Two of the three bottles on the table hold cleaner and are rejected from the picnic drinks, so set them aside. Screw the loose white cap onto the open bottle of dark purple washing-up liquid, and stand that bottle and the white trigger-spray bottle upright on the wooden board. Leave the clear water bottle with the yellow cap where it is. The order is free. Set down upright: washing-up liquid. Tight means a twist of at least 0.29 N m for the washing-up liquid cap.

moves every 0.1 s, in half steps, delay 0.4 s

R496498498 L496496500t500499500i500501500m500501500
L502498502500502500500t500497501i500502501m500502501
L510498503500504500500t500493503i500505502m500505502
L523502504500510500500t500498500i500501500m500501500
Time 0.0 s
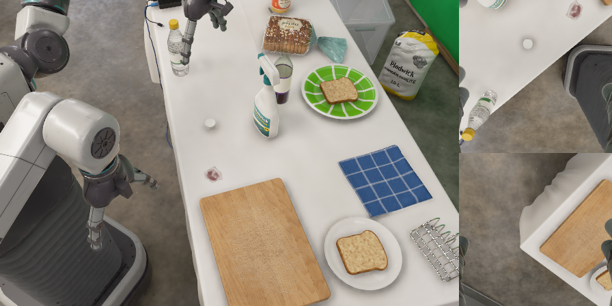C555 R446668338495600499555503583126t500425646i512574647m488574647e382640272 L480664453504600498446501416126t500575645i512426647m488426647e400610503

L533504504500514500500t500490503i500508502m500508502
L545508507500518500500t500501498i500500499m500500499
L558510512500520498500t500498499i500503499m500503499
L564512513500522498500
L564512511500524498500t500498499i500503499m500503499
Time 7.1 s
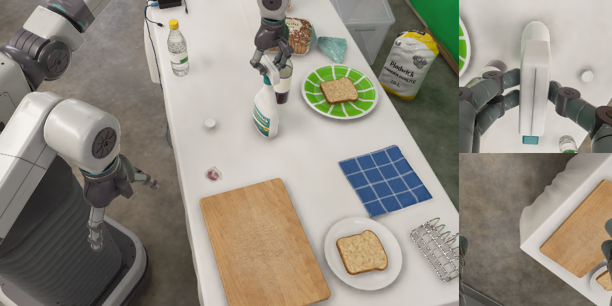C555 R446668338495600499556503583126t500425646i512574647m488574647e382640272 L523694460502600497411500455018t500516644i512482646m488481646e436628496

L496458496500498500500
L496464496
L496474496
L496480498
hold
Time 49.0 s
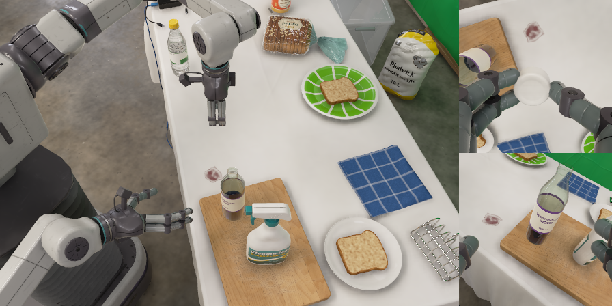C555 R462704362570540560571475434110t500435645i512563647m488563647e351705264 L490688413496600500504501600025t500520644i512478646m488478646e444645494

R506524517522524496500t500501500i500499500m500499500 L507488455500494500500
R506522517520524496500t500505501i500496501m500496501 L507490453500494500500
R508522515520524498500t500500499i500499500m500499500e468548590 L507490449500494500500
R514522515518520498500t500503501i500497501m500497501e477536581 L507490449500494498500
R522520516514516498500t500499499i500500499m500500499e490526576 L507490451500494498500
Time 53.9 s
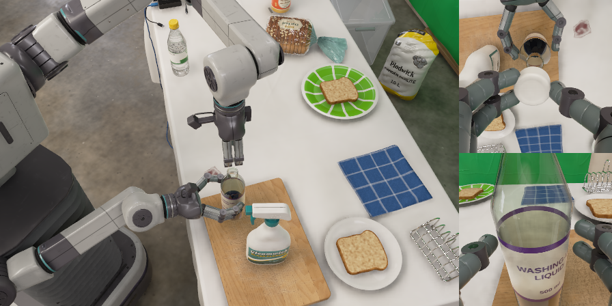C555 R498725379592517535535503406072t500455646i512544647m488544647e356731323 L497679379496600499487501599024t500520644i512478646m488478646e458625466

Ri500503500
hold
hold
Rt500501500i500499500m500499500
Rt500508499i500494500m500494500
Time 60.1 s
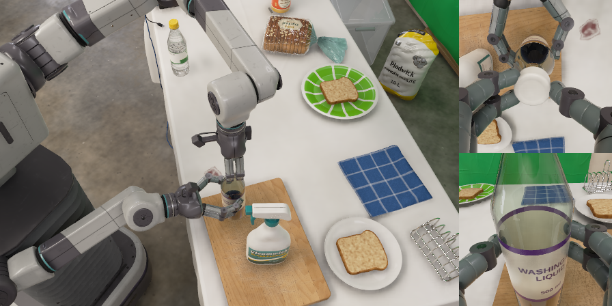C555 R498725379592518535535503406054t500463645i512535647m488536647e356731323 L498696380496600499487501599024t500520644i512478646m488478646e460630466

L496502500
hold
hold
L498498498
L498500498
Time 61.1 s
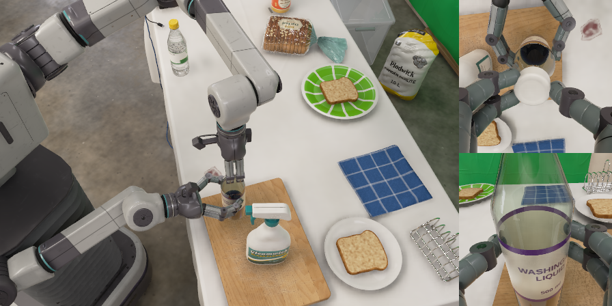C555 R498725379592518535535503406054t500463645i512535647m488536647e356731323 L498698379496600499487501599024t500520644i512478646m488478646e460631466

hold
L498498500
L498500500
L498502500
L496502498
L496502498
L496502500
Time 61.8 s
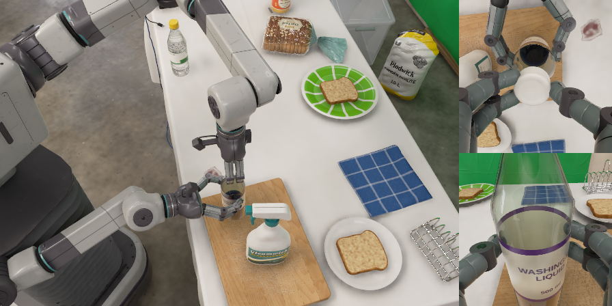C555 R498725379592518535535503406054t500463645i512535647m488536647e356731323 L498698380496600499487501599024t500520644i512478646m488478646e460631466

hold
L498502500
hold
Rt500528493m500477494
hold
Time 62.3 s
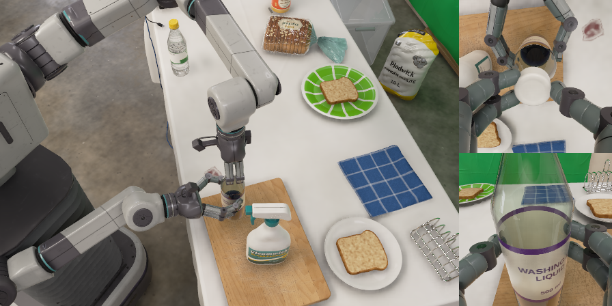C555 R498725379592518535535503407054t500463645i512535647m488536647e356731323 L497699379496600498487501599024t500520644i512478645m488479645e460631467

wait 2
L496502500502506502500
L498500500502514502500
L498502500500526500500
L498502500500536500500
R498496500 L498500500502548500500
L498500500502558500500
L498500500500566500500
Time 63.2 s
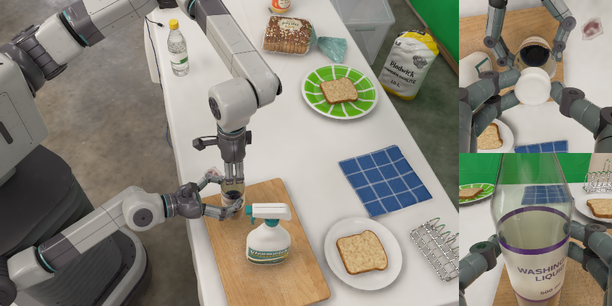C555 R498725379592518535535503406054t500463645i512534647m488535646e356731323 L498699379496600499491501600024t500520644i512478645m488479645e460631466

L498502500500568500500
L498502498502570500500
L498500498502570498500
L498500498500570498500
L500500500500570500500
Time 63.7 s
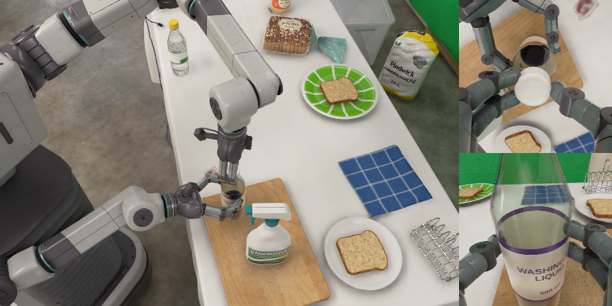C555 R498725379592518535535503406054t500463645i512534647m488535646e356731323 L498699379495600500533501594024t500520644i512478645m488479645e460631466

L500502500502568500500
L498500498502568500500
L498500498500568498500
L498502498500570498500
L498500498500570498500
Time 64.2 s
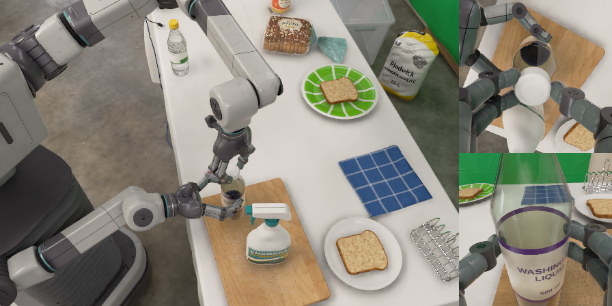C555 R498725379592518535535503406054t500463645i512534647m488535646e356731323 L497699379497600502581502559024t500520644i512478645m488479645e460631466

L498500498500570500500
L498502498500570500500
L498502498500570498500
L498500498500570498500
L498500498500568498500
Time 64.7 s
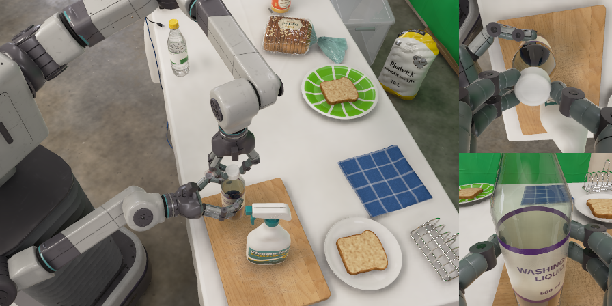C555 R498725379592518535535503406054t500463645i512534647m488535646e356731323 L497699379499600504600501503024t500520644i512479645m488479645e461631465

L498500496500568498500
L496502496500570498500
L496502498500568498500
L496500498500570500500
L498500498500568500500
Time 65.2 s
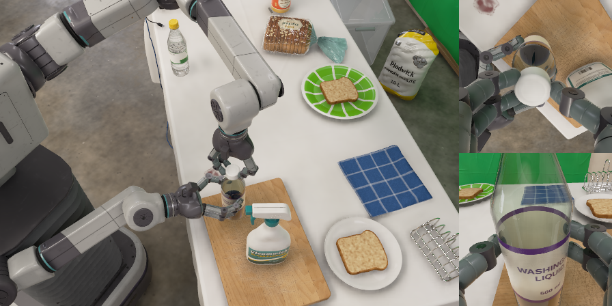C555 R498725379592518535535503406054t500463645i512534647m488535646e356731323 L497700379501600504584501446024t500520644i512478645m488479645e461631465

L498500498500570498500
L496502498498570498500
L496500498498570500500
L496500498498568500500
L496500498500570500500m500521492
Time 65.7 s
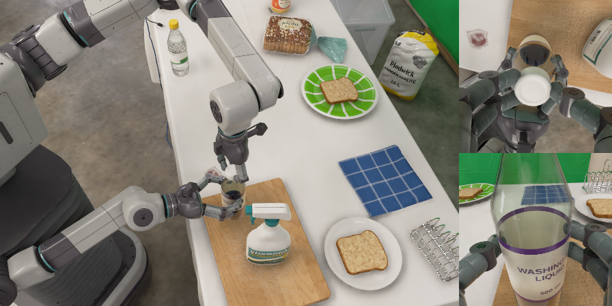C555 R498725379592518535535503406054t500463645i512534647m488535646e356731323 L497700379503600503539501408024t500520644i512478645m488479645e461631465

L496502498500568498500
L496502498498564500500
L496500498498556500500
L496500500498548500500
L496500498498544500500
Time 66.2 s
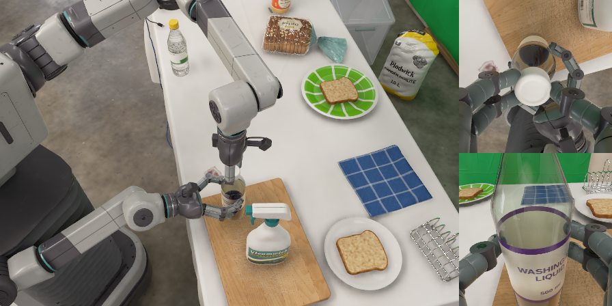C555 R498725379592518535535503406054t500463645i512534647m488535646e356731323 L497700380504600500480501402024t500520644i512478645m488479645e461631465

L496500498498542500500
L496500498500542500500
L496500498500542500500
L496502498500542500500
L496500500498542502500
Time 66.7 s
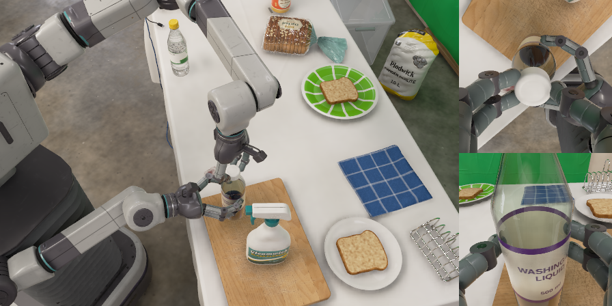C555 R498725379592518535535503406054t500463645i512534647m488536646e356731323 L497700380504600498438501421024t500520644i512479645m488479645e461632465

L494500501498542502500
L496502500498544502500
L496500498500544500500
L496500498500542500500
L496500498500542500500
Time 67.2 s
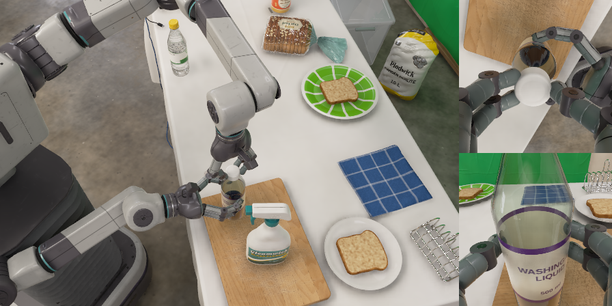C555 R498725379592518535535503406054t500463645i512534647m488536646e356731323 L497700380503600497414501448024t500520644i512479645m488479645e461632465

L496502500500542502500
L496500500500542502500
L496500500498542502500
L496500500498542500500
L496502500500542500500
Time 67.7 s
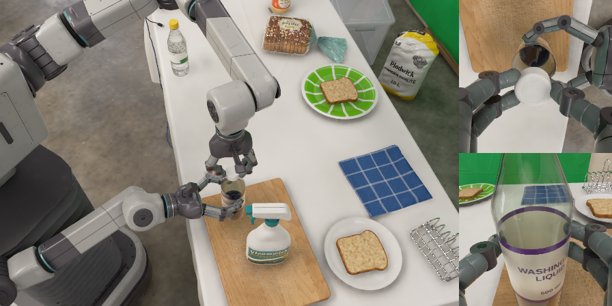C555 R498725379592518535535503406054t500463645i512534647m488536646e356731323 L497700380502600496402501482024t500520644i512479645m488479645e461632466

L496502500500542500500
L496500498500542502500
L496500500500542502500
L496502500500542500500
L496500500500542500500
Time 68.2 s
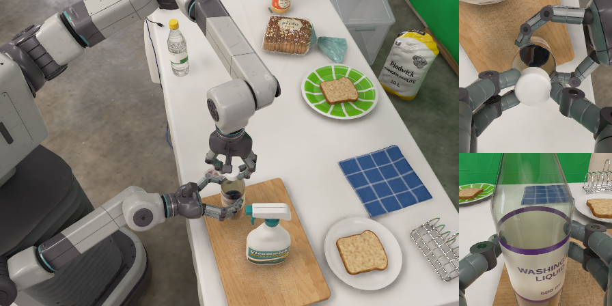C555 R498725379592518535535503406054t500463645i512534647m488536646e356731323 L497700380500600496402501518024t500520644i512479645m488479645e461632466

L496500500502542500500
L498502500502542502500
L498502498500542502500
L496500500500534502500
hold
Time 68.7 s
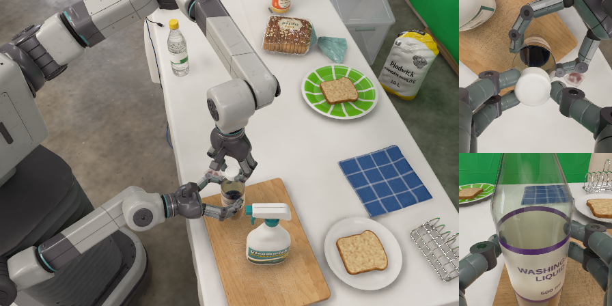C555 R498725379592518535535503406054t500463645i512534647m488536646e356731323 L497700380499600495415501552024t500520644i512479645m488479645e460632467

hold
L496500498500502500500
hold
hold
Lt500485494i500512496m500511497
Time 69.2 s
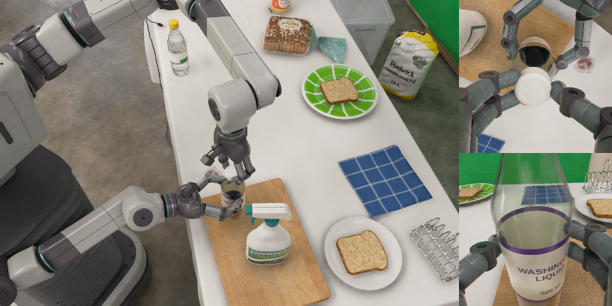C555 R498725379592518535535503406054t500463645i512534647m488536646e356731323 L498700380497600496433501574024t500520644i512479645m488479645e461633467

Lt500501500i500501500m500501500
Li500499500m500499500
Lt500501500i500499500m500498500
Lt500501500i500498500m500498500
Lt500502500i500498500m500498500
Lt500503500i500497500m500498500
Lt500502500i500498500m500498500
Li500499500
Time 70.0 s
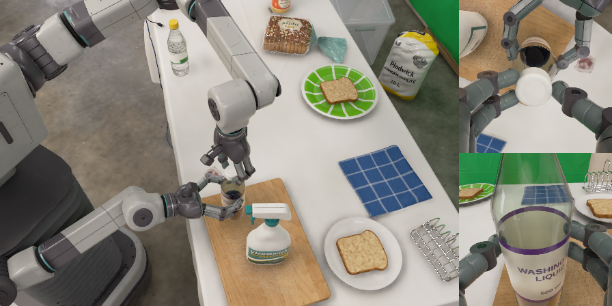C555 R498725379592518535535503406054t500463645i512534647m488536646e356731323 L498700380497600496433501575029t500523645i512477646m488477645e461633467

Li500501500
Lt500507500i500495500m500494500
Lt500508501i500494501m500494501
Li500494501m500494501
Li500496501
Lt500502500
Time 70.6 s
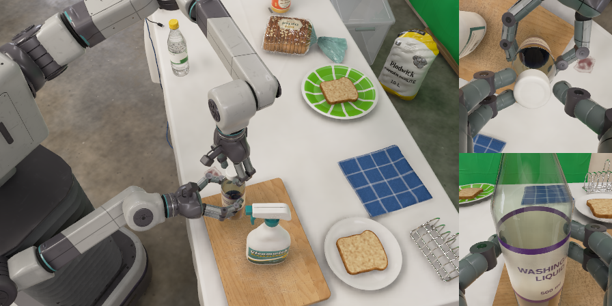C555 R498725379592518535535503406054t500463645i512534647m488536646e356731323 L497701380497600496434501575034t500525645i512474646m488474645e461633467

Rt500527493i500477493
L496498500502492500500
L496498498502476500500
L496496498500454500500
L496496496500432500500e502498496
L496498498500414500500
